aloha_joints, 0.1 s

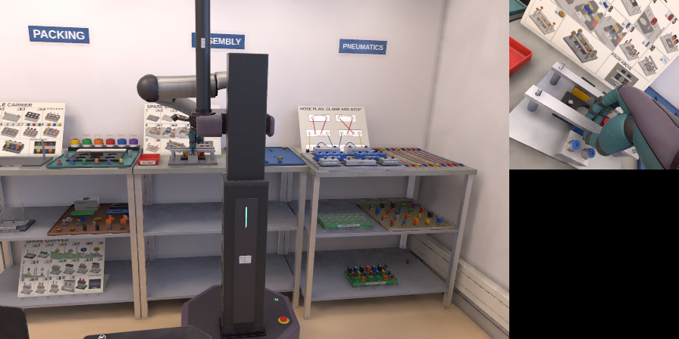R joints -95 93 -65 123 138 42 -48, 427 198 72, 2 3 -100, 100 -1 2, 13, tips 15 31 124, 24 59 126, 6 60 125, -10 44 56, -22 42 51. Torso joints 837. Base. Camera -1489 186 472, 96 -15 -25, -15 -99 3
[-1.666, 1.631, -1.128, 2.147, 2.403, 0.732, -0.831, 0.13, 0.015, 0.031, 0.124, 0.024, 0.059, 0.126, 0.006, 0.060, 0.125, -0.010, 0.044, 0.056, -0.022, 0.042, 0.051, 0.837, 0.000, 0.000, 0.000]

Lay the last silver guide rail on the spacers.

[-1.663, 1.636, -1.126, 2.143, 2.407, 0.732, -0.832, 0.01, 0.017, 0.049, 0.118, 0.022, 0.049, 0.123, 0.006, 0.052, 0.122, -0.010, 0.044, 0.056, -0.022, 0.042, 0.051, 0.837, 0.000, 0.000, 0.000]
